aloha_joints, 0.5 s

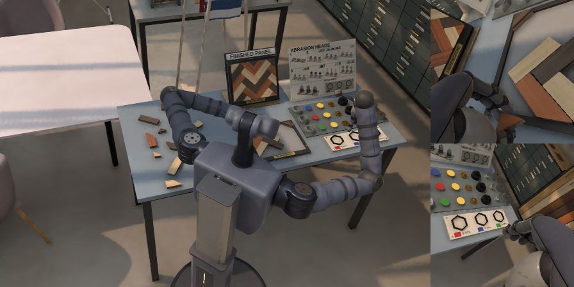R joints 77 36 -30 99 51 -115 32, 572 -254 361, 0 0 -100, 100 0 0, 96, tips 15 -12 123, 21 106 124, 4 106 125, -13 107 122, -28 104 102. L joints 89 53 -106 116 45 -61 76, 534 199 64, 0 0 -100, -100 4 0, 13, tips 15 -33 124, 24 -61 125, 6 -61 125, -10 -40 59, -21 -39 53. Torso joints 703. Base. Camera -859 -387 1530, 61 34 -72, 52 -85 5
[1.546, 0.931, -1.850, 2.027, 0.779, -1.067, 1.324, 0.14, 0.015, -0.033, 0.124, 0.024, -0.061, 0.125, 0.006, -0.061, 0.125, -0.010, -0.040, 0.059, -0.021, -0.039, 0.053, 1.346, 0.622, -0.520, 1.721, 0.895, -2.013, 0.566, 1.00, 0.015, -0.012, 0.123, 0.021, 0.106, 0.124, 0.004, 0.106, 0.125, -0.013, 0.107, 0.122, -0.028, 0.104, 0.102, 0.703, 0.000, 0.000, 0.000]

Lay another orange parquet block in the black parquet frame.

[1.491, 0.359, -1.753, 1.629, 0.836, -1.473, 1.780, 0.00, 0.016, -0.043, 0.121, 0.023, -0.055, 0.123, 0.006, -0.057, 0.123, -0.011, -0.042, 0.056, -0.021, -0.040, 0.052, 1.346, 0.623, -0.519, 1.720, 0.897, -2.013, 0.566, 1.00, 0.015, -0.012, 0.123, 0.021, 0.106, 0.124, 0.004, 0.106, 0.125, -0.013, 0.107, 0.122, -0.028, 0.104, 0.102, 0.703, 0.000, 0.000, 0.001]
